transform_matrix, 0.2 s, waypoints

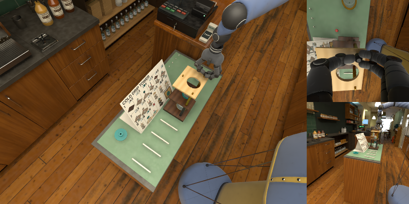R 612 -326 1194, -10 0 -99, -99 1 10, 7, tips 0 -18 158, 15 11 160, -15 13 160. Base. Camera 583 354 1910, 21 -43 -88, -83 -56 8
matrix: -0.007 -0.995 -0.101 0.612 -1.000 0.008 -0.005 -0.326 0.005 0.100 -0.995 1.194; gripper: 0.007; thumb: 0.000 -0.018 0.158; index: 0.015 0.011 0.160; middle: -0.015 0.013 0.160
base: 0.000 0.000 0.000

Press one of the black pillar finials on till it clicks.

matrix: -0.007 -0.995 -0.100 0.612 -1.000 0.008 -0.004 -0.325 0.005 0.100 -0.995 1.189; gripper: 0.000; thumb: 0.000 -0.007 0.153; index: 0.015 0.003 0.156; middle: -0.015 0.000 0.152
